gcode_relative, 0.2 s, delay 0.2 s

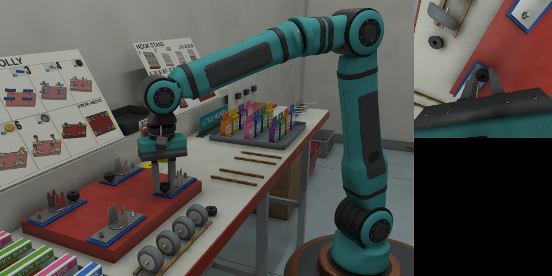R 508 464 60, 0 0 -100, 71 71 0, 26. Base. Camera 38 1196 447, 41 -86 -30, -90 -43 -2

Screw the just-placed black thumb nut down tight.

G91 G1 X0.0 Y0.1 Z-0.3 A0.0 B-0.3 C-23.9 S16.6
